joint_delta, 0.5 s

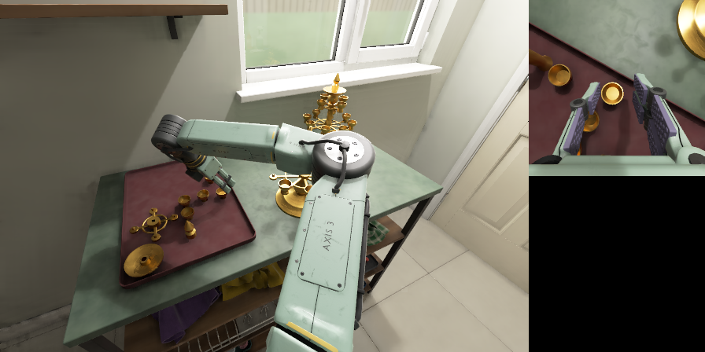R joints 28 107 -90 101 -101 96 108, 781 130 74, 39 -29 -88, -59 -81 1, 47. Torso joints 619. Base. Camera 243 0 521, 79 -1 -62, -1 -100 0

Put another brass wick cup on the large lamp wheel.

R486494492489495498505500 B500500500
